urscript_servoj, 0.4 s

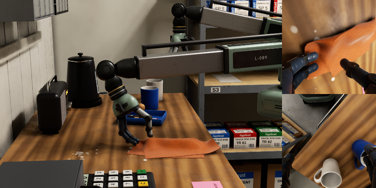R joints -27 102 234 0 -102 -63, 618 126 1063, 0 0 -100, 0 100 0, 126, tips 0 -75 146, 12 74 147, -12 74 147. L joints 52 87 268 -16 -112 -34, 358 669 923, -46 -18 -87, -81 -31 50, 40, tips 0 30 146, 12 -28 146, -12 -28 146. Torso joints 663. Camera -524 1639 1365, 66 -72 -22, -74 -67 -1
servoj([-0.4791, 1.7788, 0.234, -0.0010, -1.7791, -1.0919]) # right
rq_move(0) # right
set_thumb([0.000, -0.075, 0.146]) # right
set_index([0.012, 0.074, 0.147]) # right
set_middle([-0.012, 0.074, 0.147]) # right
servoj([0.9106, 1.5178, 0.268, -0.2816, -1.9602, -0.5917]) # left
rq_move(174) # left
set_thumb([0.000, 0.030, 0.146]) # left
set_index([0.012, -0.028, 0.146]) # left
set_middle([-0.012, -0.028, 0.146]) # left
set_torso([0.663])

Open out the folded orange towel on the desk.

servoj([0.9103, 1.5014, 0.268, -0.2792, -1.9443, -0.5862]) # left
set_index([0.012, -0.029, 0.147]) # left
set_middle([-0.012, -0.027, 0.146]) # left
